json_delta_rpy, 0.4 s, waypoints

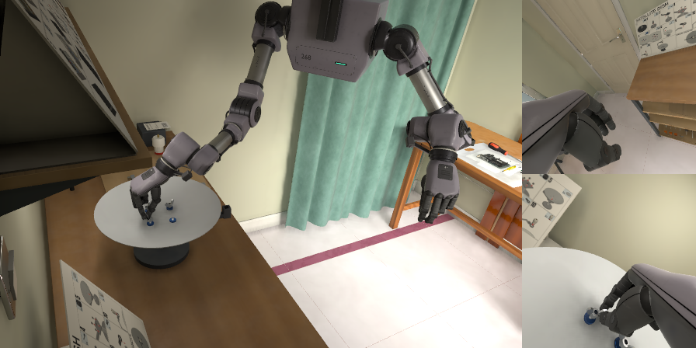R 676 -294 162, 9 -3 -100, 79 -61 9, 0, tips 15 38 124, 21 50 126, 5 45 63, -12 43 56, -28 40 51. L 461 419 307, 0 0 -100, -98 -20 0, 23, tips 15 -28 124, 22 -66 125, 5 -65 125, -11 -40 66, -27 -38 60. Base. Camera 1393 340 857, -80 -32 -50, -42 90 9

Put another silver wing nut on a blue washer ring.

{"right": {"position": {"x": 0.1, "y": 1.0, "z": -2.7}, "grip": 0.01, "thumb": {"thumb_x": 2.6, "thumb_y": 8.9, "thumb_z": -2.8}, "index": {"index_x": -1.0, "index_y": -9.8, "index_z": -3.9}, "middle": {"middle_x": 0.0, "middle_y": 0.1, "middle_z": 0.0}, "ring": {"ring_x": 0.1, "ring_y": 0.0, "ring_z": -0.1}, "little": {"little_x": 0.4, "little_y": -0.7, "little_z": 0.6}}, "left": {"thumb": {"thumb_x": 0.0, "thumb_y": -0.2, "thumb_z": 0.3}, "index": {"index_x": 0.0, "index_y": 0.2, "index_z": 0.0}, "middle": {"middle_x": 0.0, "middle_y": 0.1, "middle_z": 0.0}, "ring": {"ring_x": -0.2, "ring_y": 0.2, "ring_z": -0.2}, "little": {"little_x": -0.1, "little_y": -0.1, "little_z": 0.4}}}
